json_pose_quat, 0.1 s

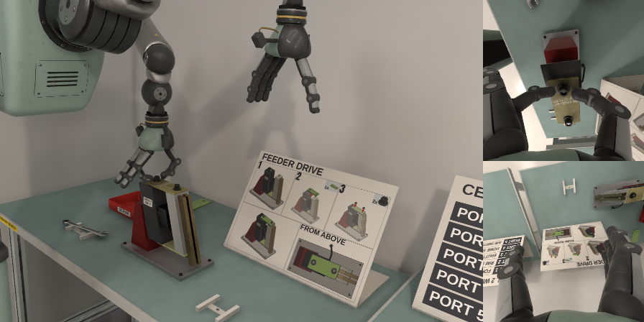R 405 -373 472, 0 0 -100, 0 100 0, 126, tips 0 -75 145, 23 74 147, 0 74 147, -23 74 147. L 343 -14 211, 0 0 -100, 99 -13 0, 22, tips 0 21 129, 23 -99 133, 0 -19 130, -23 -102 129. Base. Camera -307 -938 598, 70 66 -28, 70 -71 6
{"right": {"position": [0.405, -0.373, 0.472], "rotation": [0.001, 0.000, -1.000, -0.001], "gripper": 0.126, "thumb": [0.000, -0.075, 0.145], "index": [0.023, 0.074, 0.147], "middle": [0.000, 0.074, 0.147], "ring": [-0.023, 0.074, 0.147]}, "left": {"position": [0.343, -0.014, 0.211], "rotation": [0.001, 0.752, 0.659, 0.002], "gripper": 0.022, "thumb": [0.000, 0.021, 0.129], "index": [0.023, -0.099, 0.133], "middle": [0.000, -0.019, 0.130], "ring": [-0.023, -0.102, 0.129]}, "base": [0.000, 0.000, 0.000]}

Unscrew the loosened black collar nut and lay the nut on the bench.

{"right": {"position": [0.405, -0.373, 0.471], "rotation": [0.000, 0.000, -1.000, -0.001]}, "left": {"rotation": [-0.001, 0.881, 0.473, 0.000], "thumb": [0.000, 0.022, 0.129], "index": [0.023, -0.103, 0.128]}}
